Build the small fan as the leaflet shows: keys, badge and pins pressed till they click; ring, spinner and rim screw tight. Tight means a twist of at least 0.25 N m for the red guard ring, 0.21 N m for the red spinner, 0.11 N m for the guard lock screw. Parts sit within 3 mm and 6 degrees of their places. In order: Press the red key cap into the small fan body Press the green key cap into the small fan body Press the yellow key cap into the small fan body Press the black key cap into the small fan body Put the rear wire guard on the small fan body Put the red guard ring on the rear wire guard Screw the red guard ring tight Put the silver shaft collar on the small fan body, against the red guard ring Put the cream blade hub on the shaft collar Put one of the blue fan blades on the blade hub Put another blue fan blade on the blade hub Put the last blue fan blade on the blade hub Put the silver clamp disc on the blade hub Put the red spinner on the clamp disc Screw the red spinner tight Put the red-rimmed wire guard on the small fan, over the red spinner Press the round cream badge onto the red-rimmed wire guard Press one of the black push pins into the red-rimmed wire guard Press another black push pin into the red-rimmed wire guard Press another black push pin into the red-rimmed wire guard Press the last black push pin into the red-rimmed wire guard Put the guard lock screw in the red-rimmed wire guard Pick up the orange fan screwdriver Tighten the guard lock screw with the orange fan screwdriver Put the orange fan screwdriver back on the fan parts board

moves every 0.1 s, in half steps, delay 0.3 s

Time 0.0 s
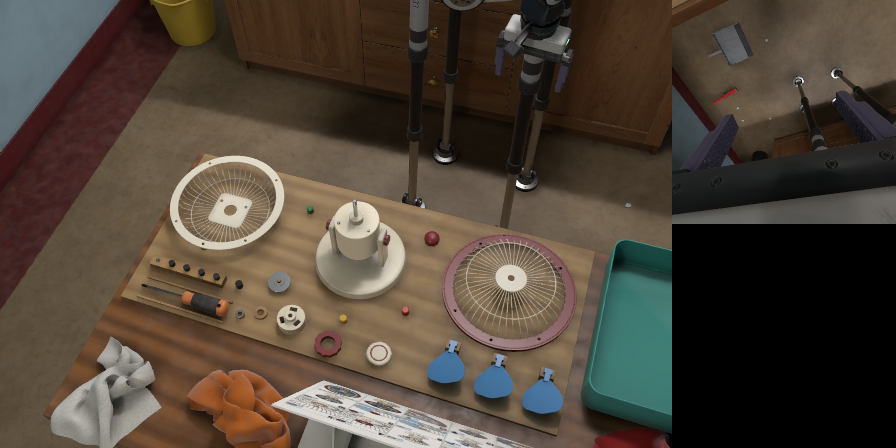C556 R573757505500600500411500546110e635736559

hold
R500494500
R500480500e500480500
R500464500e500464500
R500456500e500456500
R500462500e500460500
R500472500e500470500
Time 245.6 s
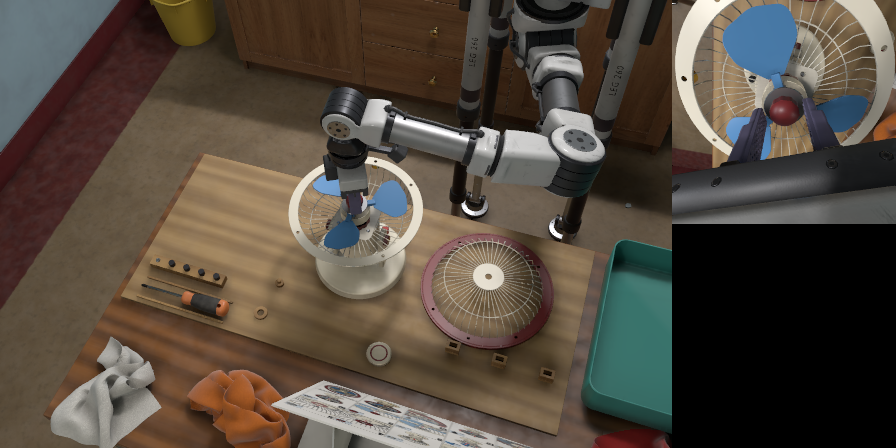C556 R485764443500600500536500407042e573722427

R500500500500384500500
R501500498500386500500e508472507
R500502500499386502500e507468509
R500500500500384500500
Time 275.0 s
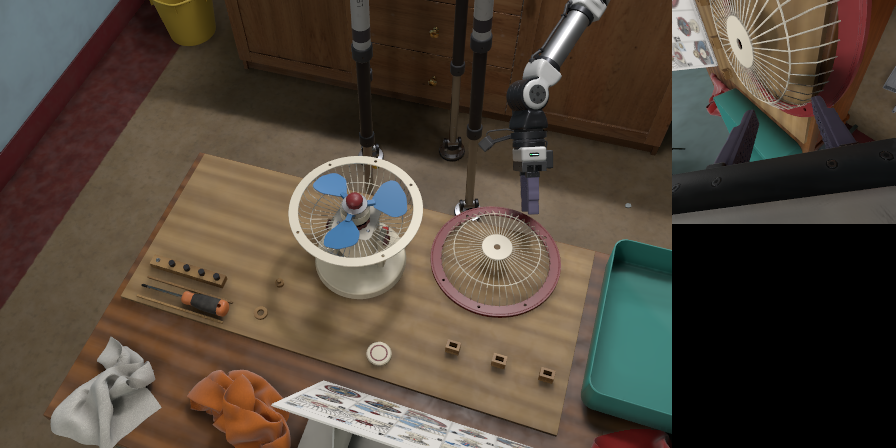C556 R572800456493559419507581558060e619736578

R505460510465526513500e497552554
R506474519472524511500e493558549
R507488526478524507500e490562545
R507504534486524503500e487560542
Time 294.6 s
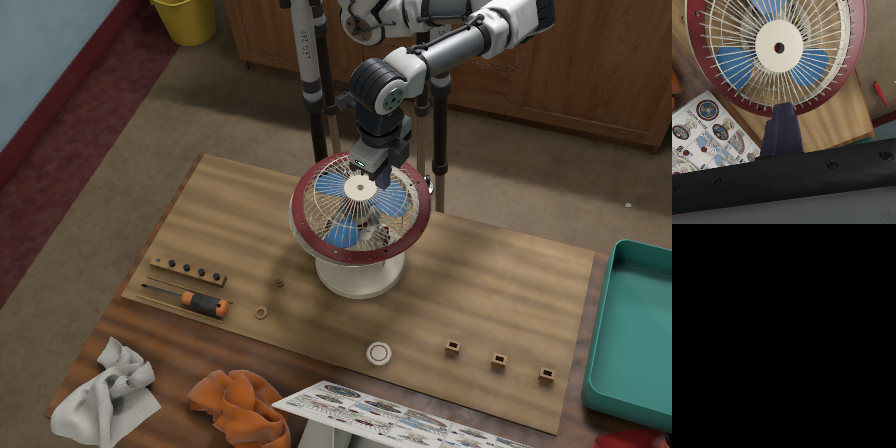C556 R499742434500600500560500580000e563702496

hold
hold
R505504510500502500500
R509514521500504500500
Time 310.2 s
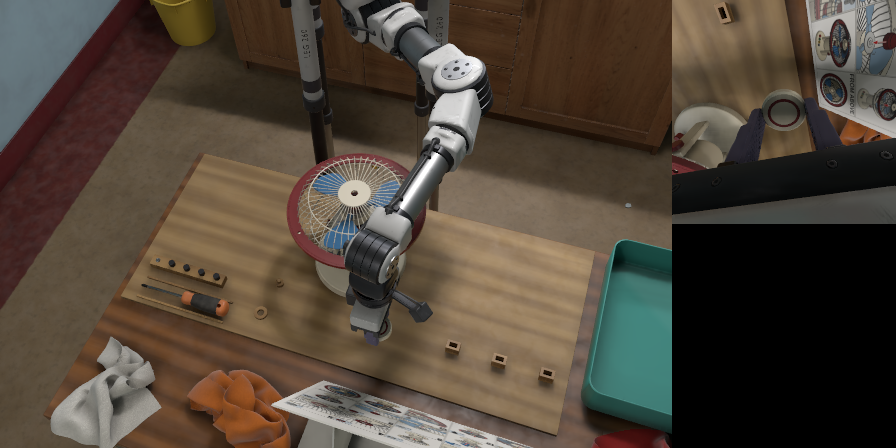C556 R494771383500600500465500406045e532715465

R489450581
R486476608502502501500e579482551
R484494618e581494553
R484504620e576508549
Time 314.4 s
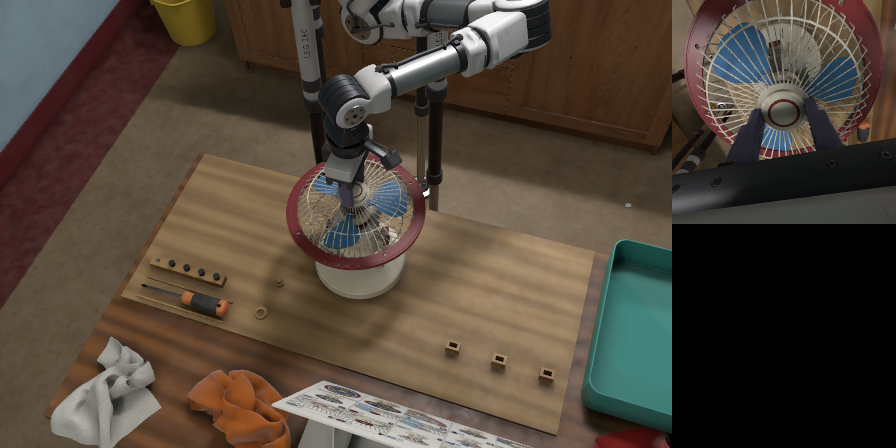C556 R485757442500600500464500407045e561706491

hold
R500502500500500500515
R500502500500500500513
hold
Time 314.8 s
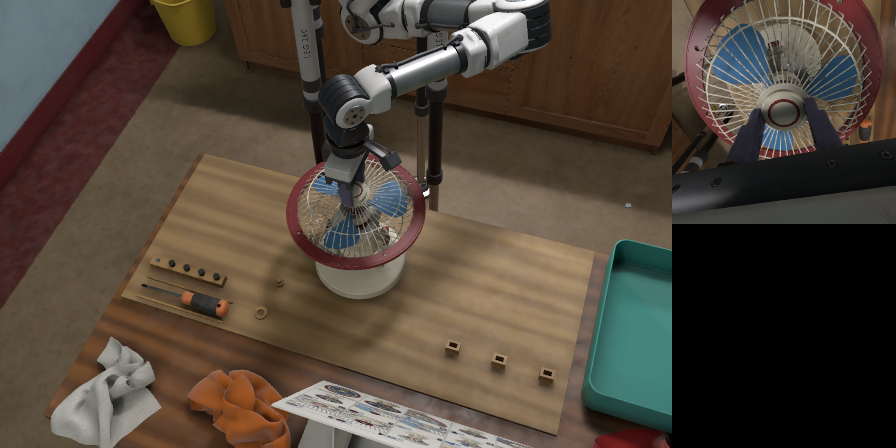C556 R485757442500600500462500408045e561707490

hold
R500498500
R500484500
R500470500
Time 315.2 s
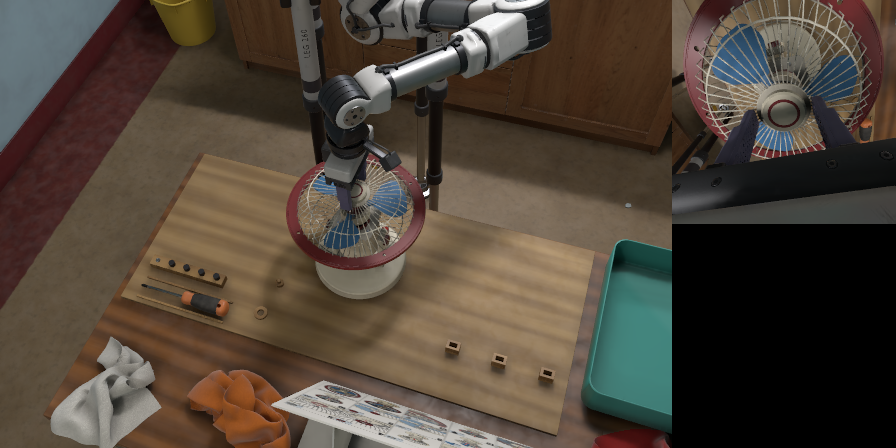C556 R485757442500600500462500408058e561707490

R500464500
R499466502
R499478502
hold
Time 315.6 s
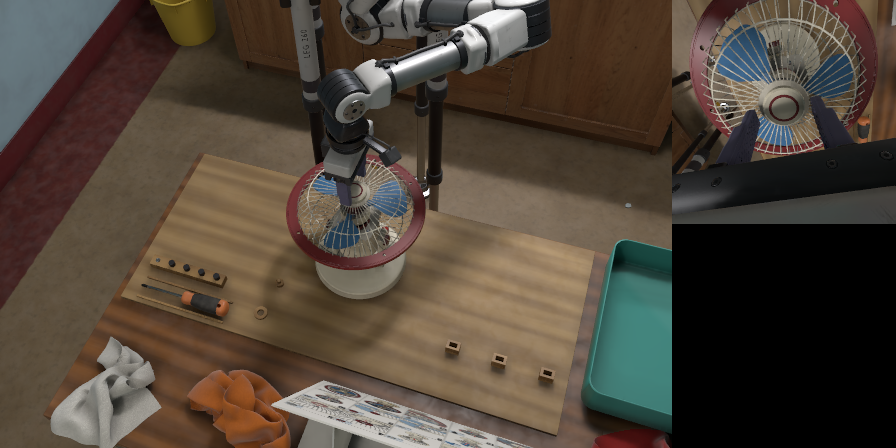C556 R485751442500600500462500408058e561705491

hold
hold
hold
hold
B499496497
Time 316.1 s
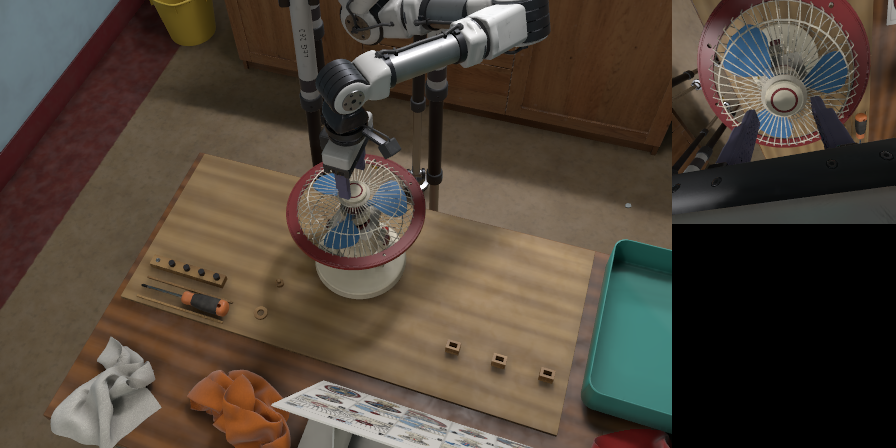C556 R485749442500600500462500408058e560704491

B498490492
B496482487
B495475482
B493469478
B492465474
B491462472
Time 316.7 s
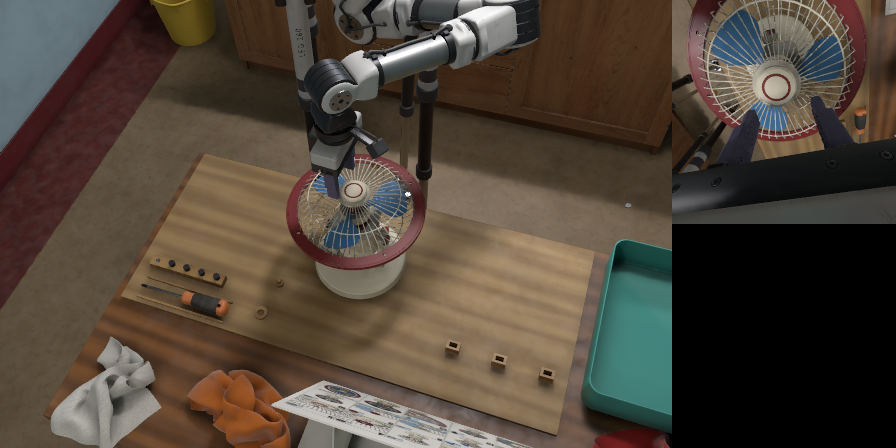C556 R476749444500600500459500409058e550704490

B491460471
B491460471
B491462472
B492465473
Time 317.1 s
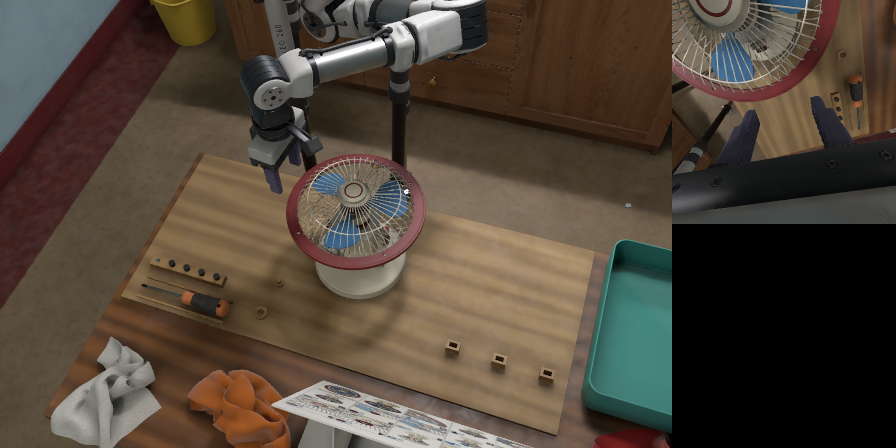C556 R448749449500600500452500412058e524704489

B493469476
B494473480
B495480486
B497487491
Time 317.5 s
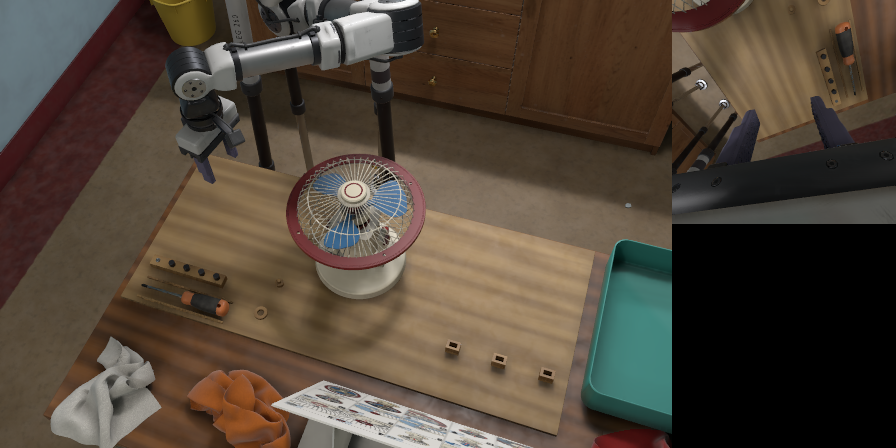C556 R419749457500600500445500416058e499704491

hold
hold
hold
hold
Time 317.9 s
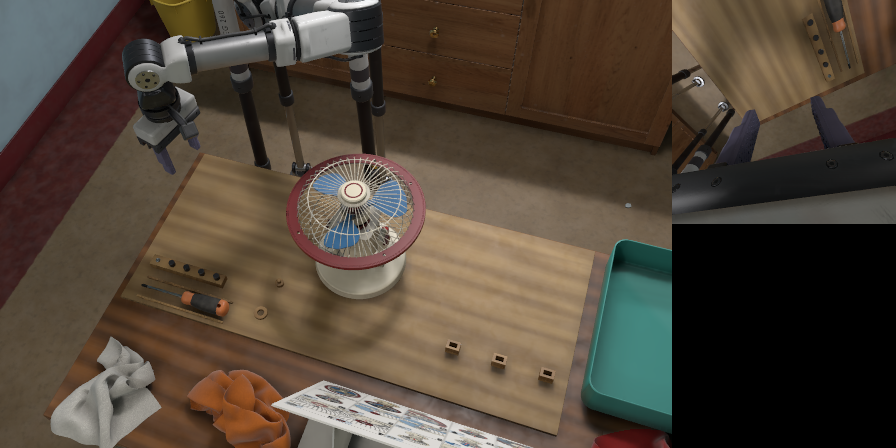C556 R405749461500600500442500419058e490704492

hold
R500510494500498500471
R503524486500496500500
R505544474500494500500
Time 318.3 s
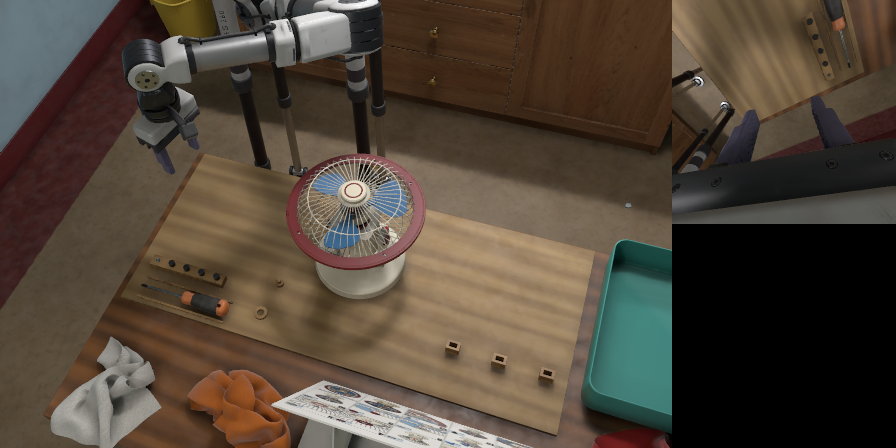C556 R406749461500600500442500419058e490704492

R507564464500492500500
R508584454500488500500
R509594448500486500500e497542480
R508598443500484500500e494540481
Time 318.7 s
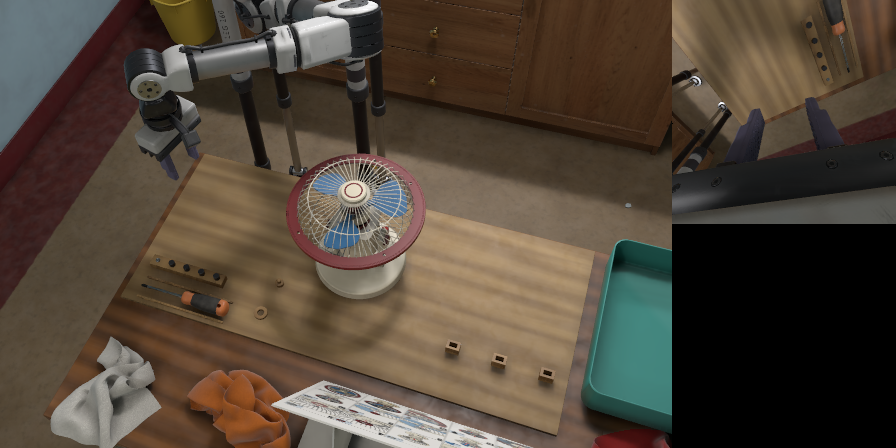C556 R407756457500600500445500417033e490708490

R508600443500484500500e492542480
R510600444498486499500
R510598444498486499500
R506590453500488500500
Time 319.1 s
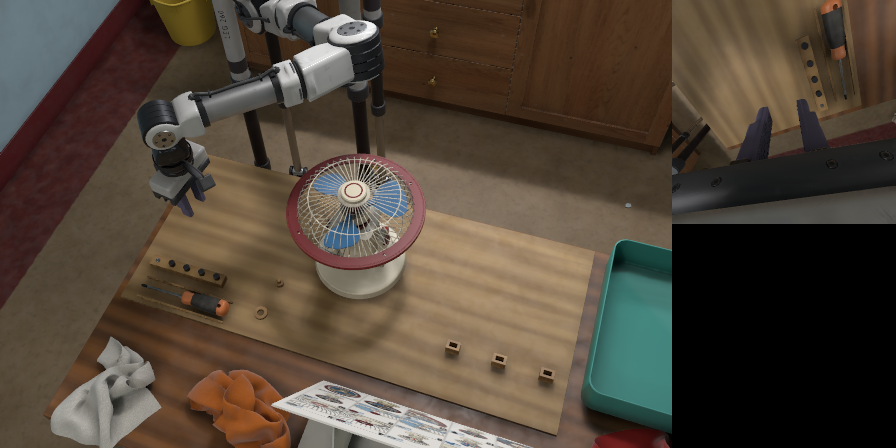C556 R408776446500600501454501411029e489718485

R505576463499490502500e490540486
R504554478
R501534492
R501516498498500499500
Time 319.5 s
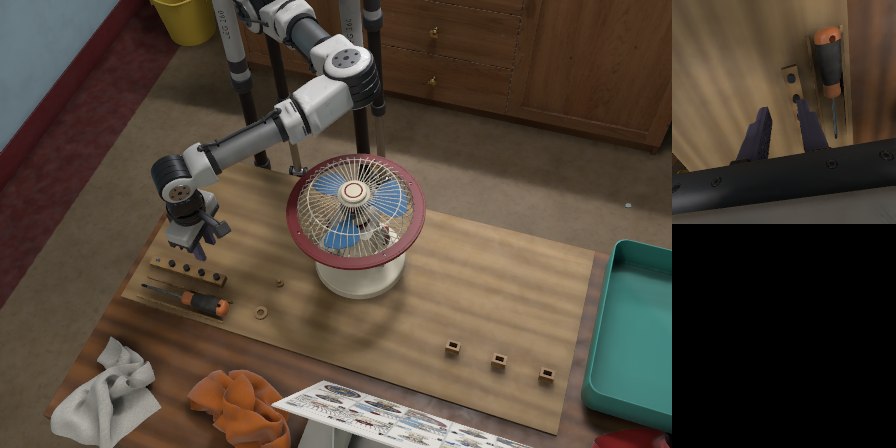C556 R410796435500600501463501407029e487728481

hold
R500500500
hold
R500502500
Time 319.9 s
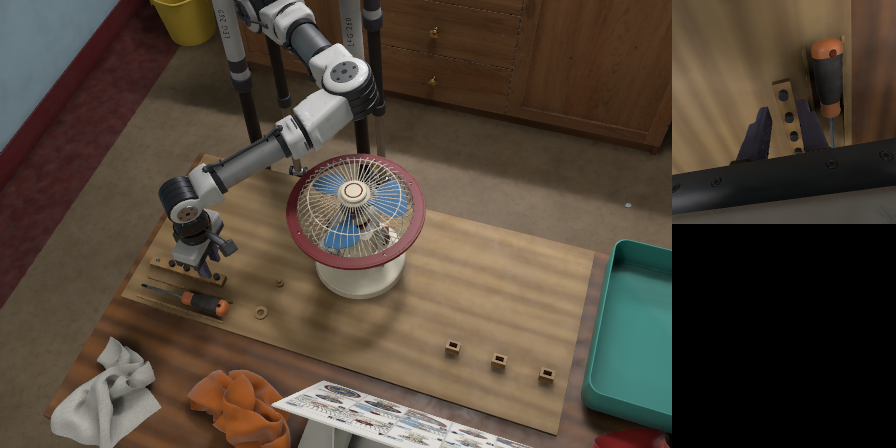C556 R410802433500600500464500407029e486730480

R500508500
R499518502
R498528499
R498532499
R500528500
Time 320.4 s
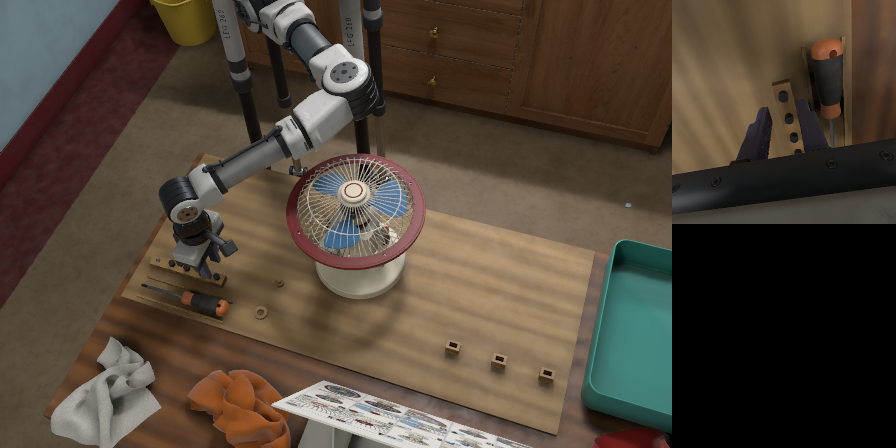C556 R410804433500600500464500407029e486731480

R500522500
R500516500
R500514500e500502500
Re498496499
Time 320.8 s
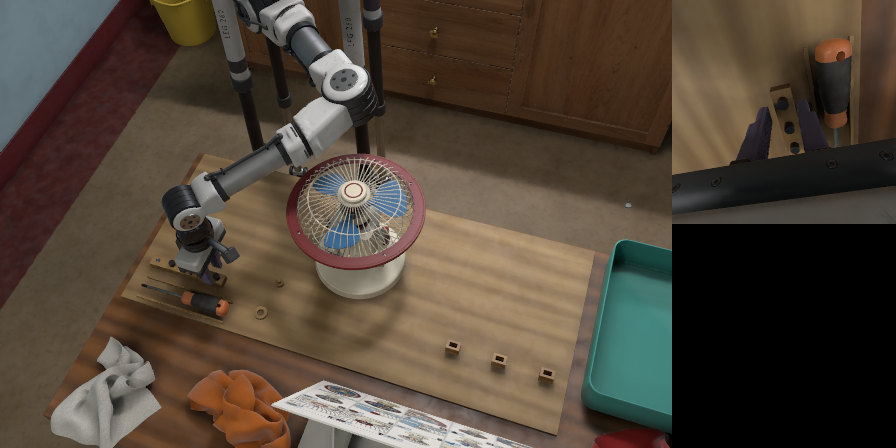C556 R410810433500600500464500407029e486735480

R500502500
hold
R500500500500500500471
hold
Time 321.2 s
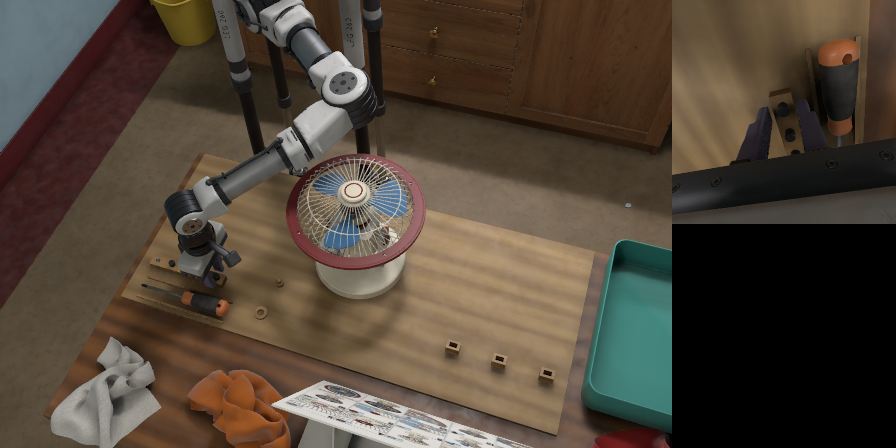C556 R410812433500600500464500407029e486735480

hold
hold
hold
hold
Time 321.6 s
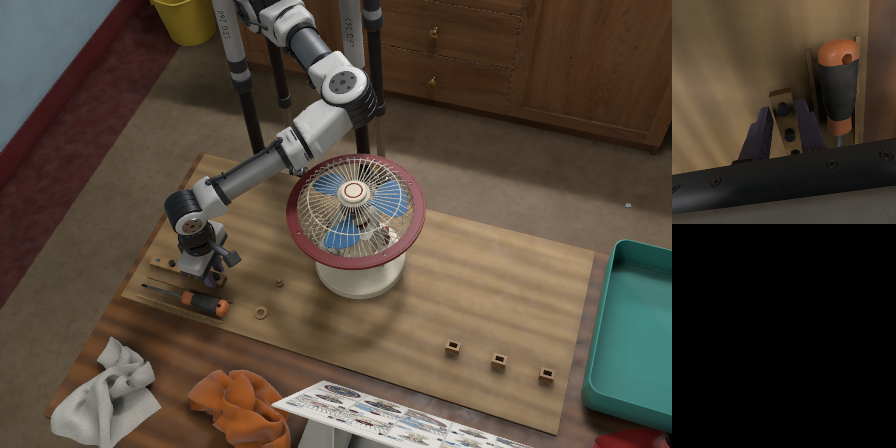C556 R410812433500600500464500407013e486735480

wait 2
R500488500
R502476501
R508464501500496500500
R519456501500490500500
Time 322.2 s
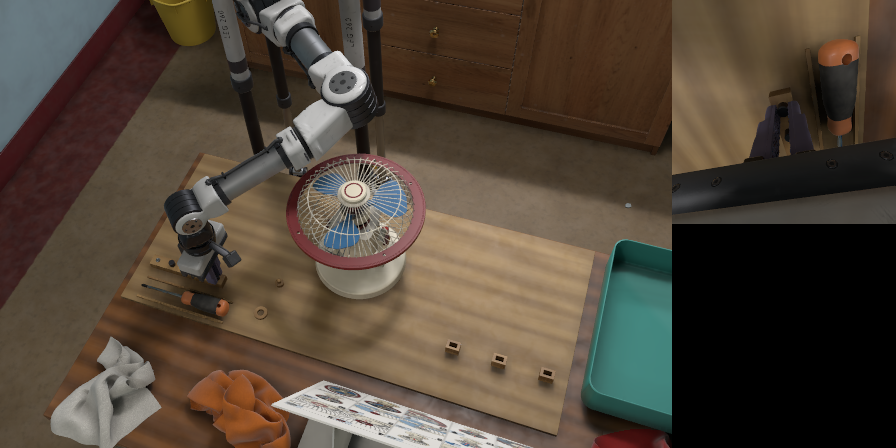C556 R410811433500600500464500407011e486735480

R537440497500480500500
R556426493502470501500e536456530
R571414492502464501500e541448539
R577408492500460500500e540448542
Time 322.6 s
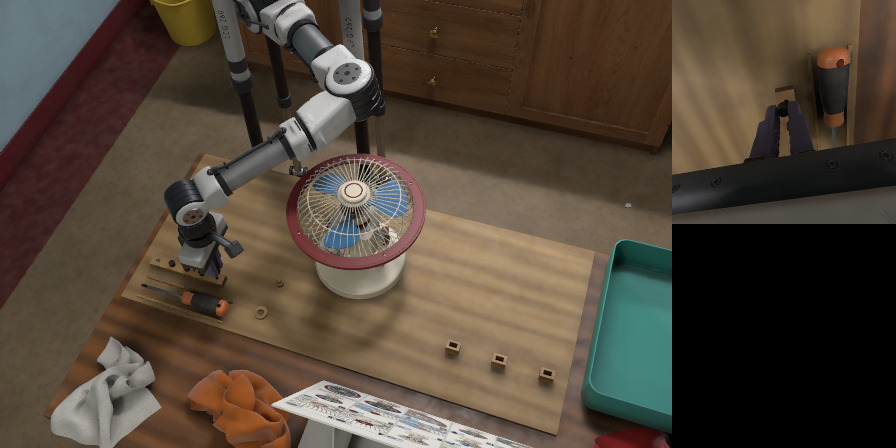C556 R416799433500600500474500403011e489730482

R577406492500460500500e538450546
R577408492501460498500e531452543
R579408493501458498500e527456542
R581412494500458500500e525456543
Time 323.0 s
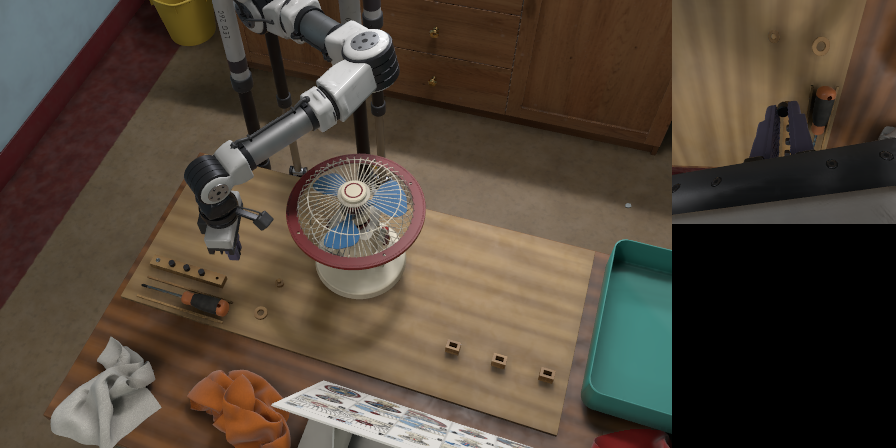C556 R430782431499600500500500400011e498719491

R581424494502462501500e521460542
R579440493502466501500
R564470494500474500500
R546498496500484500500
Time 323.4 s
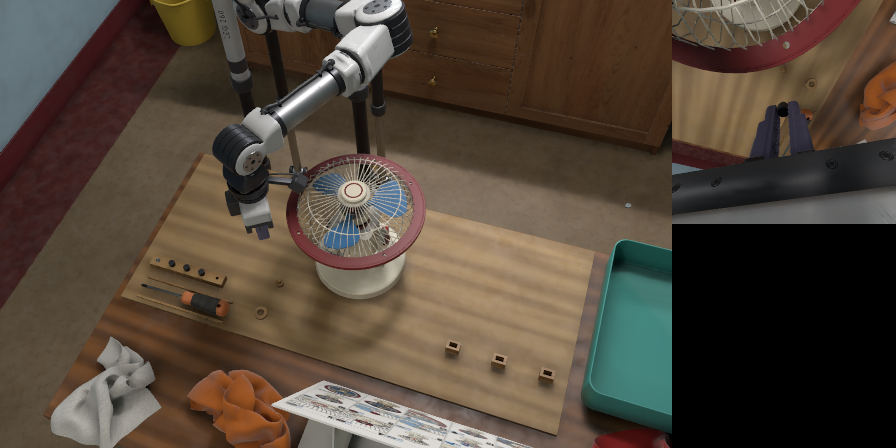C556 R447764430499600500529500404011e504710501

R528518500501492498500
R512524502
R503516503
hold
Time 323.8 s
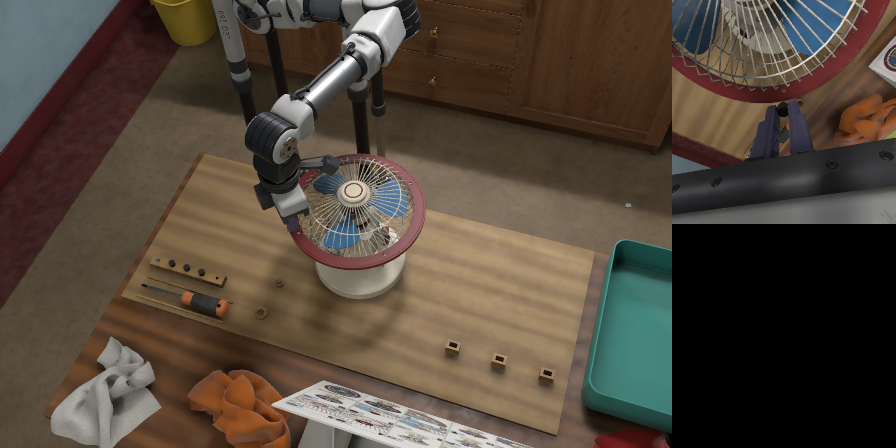C556 R458761429499600501542501409011e507709505

hold
hold
R499504497
R497510497
R496514499
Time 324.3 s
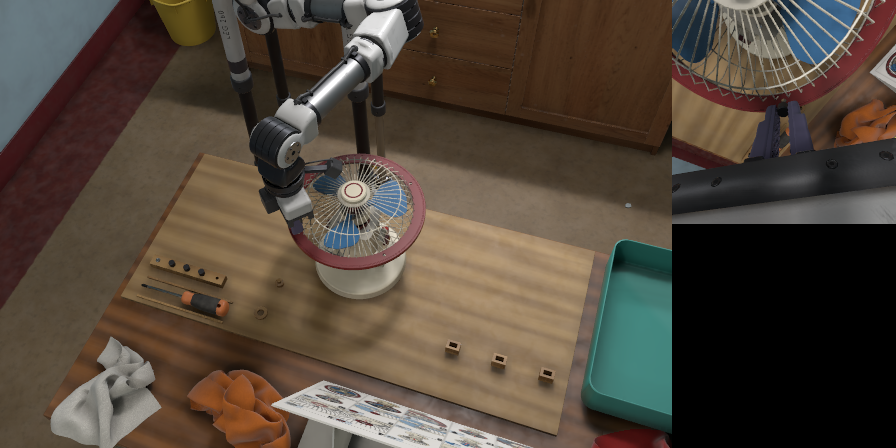C556 R458763429499600501542501409011e507710505

R500514500
R500512500
R502514501
R500516500500500500500
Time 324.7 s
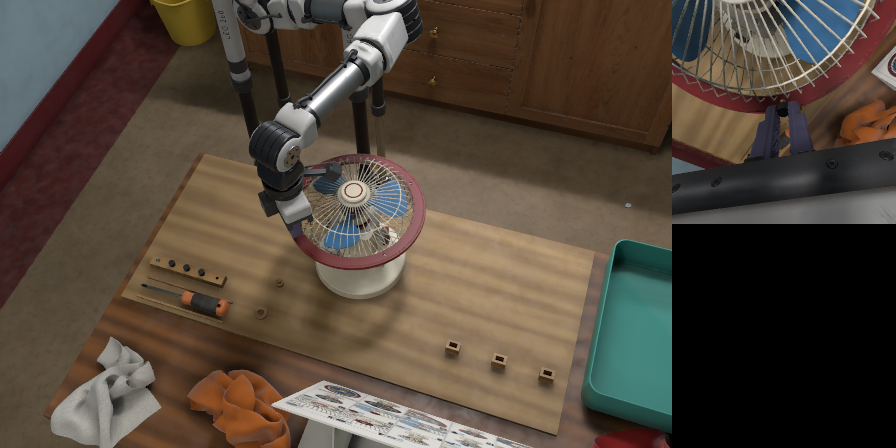C556 R458766429499600500542501409011e507711504

R500518500
hold
R501514498
hold
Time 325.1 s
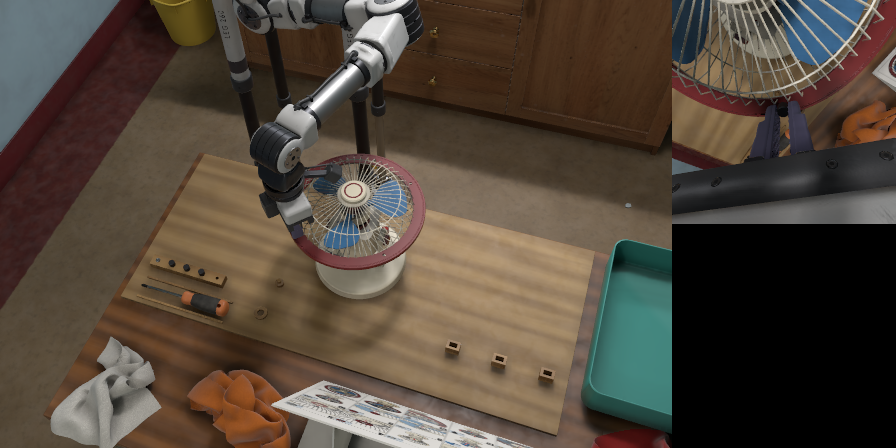C556 R458766429500600500542500409011e508712504

R500516500
hold
R500518500
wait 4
R501506498
R501510498
hold
hold
